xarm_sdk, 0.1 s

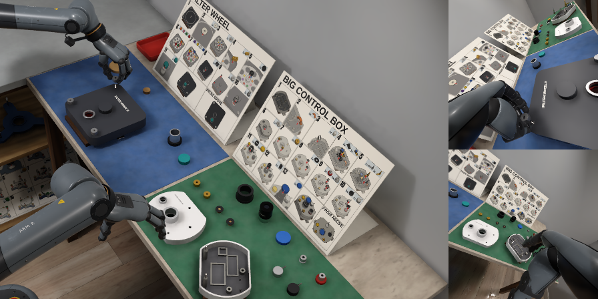R 465 -317 1096, 0 0 -100, 100 0 0, 96, tips 17 -13 122, 29 106 123, 6 107 125, -18 107 121. L 587 369 951, 0 0 -100, -81 59 0, 13, tips 17 -32 123, 25 -62 125, 6 -62 124, -13 -41 60. Base. Camera 291 -1117 2180, 30 64 -71, 93 -35 8
right.set_servo_cartesian([464.6, -317.1, 1095.9, -180.0, 0.0, 90.0])
right.set_gripper_position(850)
right.move_thumb(16.8, -12.6, 122.0)
right.move_index(29.1, 106.0, 123.5)
right.move_middle(5.6, 106.9, 124.6)
right.move_ring(-18.0, 106.8, 121.1)
left.set_servo_cartesian([586.9, 369.1, 951.2, -179.9, -0.1, -126.3])
left.set_gripper_position(117)
left.move_thumb(17.1, -32.4, 123.2)
left.move_index(24.9, -62.5, 124.7)
left.move_middle(5.6, -61.8, 124.2)
left.move_ring(-13.3, -41.3, 59.6)
base.move(0.0, 0.0, 0.0)

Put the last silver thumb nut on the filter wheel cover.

right.set_servo_cartesian([464.5, -317.1, 1095.3, -180.0, 0.0, 90.0])
left.set_servo_cartesian([586.8, 370.5, 945.1, -180.1, -0.2, -126.3])
left.set_gripper_position(0)
left.move_thumb(17.1, -37.3, 122.1)
left.move_index(25.0, -60.0, 124.3)
left.move_middle(5.6, -60.7, 123.2)
left.move_ring(-13.3, -41.3, 59.5)
